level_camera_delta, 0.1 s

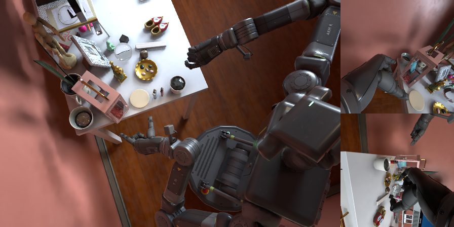R 87 868 425, -57 71 41, -59 -1 -81, 39, tips 15 10 115, 15 84 116, 6 43 74, -10 40 66, -21 39 59. L -119 856 135, -42 57 70, 86 0 51, 72, tips 15 12 123, 15 -105 124, 6 -44 74, -10 -40 66, -21 -39 59. Camera 1005, 0 98 21, 100 0 0

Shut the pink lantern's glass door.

done
